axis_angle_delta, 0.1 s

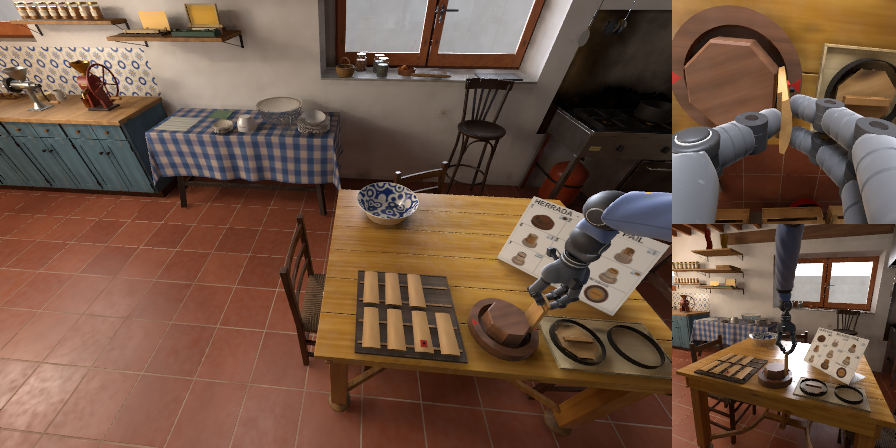R 821 -414 990, 1 -7 -100, 28 -96 7, 2, tips 0 -12 176, 15 13 178, -15 13 177. Base. Camera 138 22 1743, 70 27 -66, 35 -94 -1

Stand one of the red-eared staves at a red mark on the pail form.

position: -0.1 0.1 -0.7; gripper: 0.0; thumb: 0.0 1.7 -0.8; index: 0.0 -1.5 -0.6; middle: 0.0 -1.4 -0.6
base: 0.0 0.0 0.0
